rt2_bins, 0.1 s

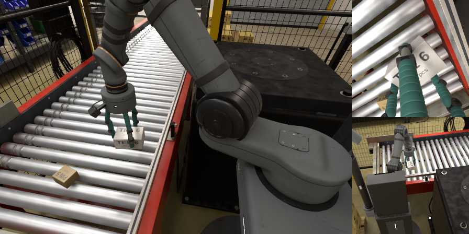R 520 -189 131, 0 0 -100, -98 -18 0, 81. Base. Camera 262 271 622, 13 -77 -63, -98 -18 2

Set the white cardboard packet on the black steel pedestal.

0 126 127 138 128 128 126 112 128 128 128
